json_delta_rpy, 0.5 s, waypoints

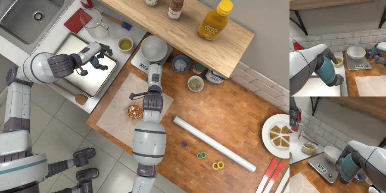R 756 537 998, 8 41 -91, 41 82 41, 0, tips 30 53 100, 26 59 153, 8 55 93. L 539 616 1066, 42 -15 -89, -50 -86 -8, 33, tips 22 -20 153, 22 -94 155, 9 -54 93. Camera 655 259 1988, 3 15 -99, 98 -20 0

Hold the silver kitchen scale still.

{"right": {"position": {"x": 0.8, "y": 4.3, "z": -3.1}, "rotation": {"roll": -0.2, "pitch": 0.2, "yaw": 0.1}, "thumb": {"thumb_x": -0.4, "thumb_y": 1.2, "thumb_z": -0.4}, "index": {"index_x": -0.5, "index_y": 1.6, "index_z": 0.0}, "middle": {"middle_x": 0.0, "middle_y": 0.0, "middle_z": -0.1}}, "left": {"position": {"x": 1.0, "y": 4.7, "z": -3.0}, "rotation": {"roll": -0.6, "pitch": 0.1, "yaw": 0.1}, "thumb": {"thumb_x": -0.3, "thumb_y": -0.1, "thumb_z": 0.0}, "index": {"index_x": -0.2, "index_y": -1.1, "index_z": 0.2}, "middle": {"middle_x": -0.1, "middle_y": 0.2, "middle_z": 0.1}}}
